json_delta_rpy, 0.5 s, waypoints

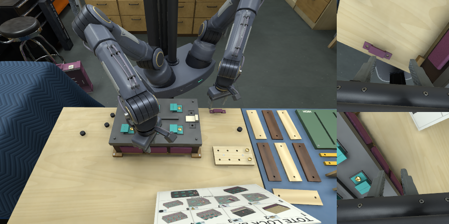R 433 -432 202, 0 0 -100, 49 -87 0, 30. L 391 -32 109, 0 0 -100, -24 -97 0, 64. Base. Camera 692 -527 770, -49 33 -81, 57 82 -1

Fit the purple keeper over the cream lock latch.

{"left": {"position": {"x": -5.8, "y": 49.7, "z": -66.1}, "rotation": {"roll": -0.3, "pitch": 0.1, "yaw": -22.1}}}
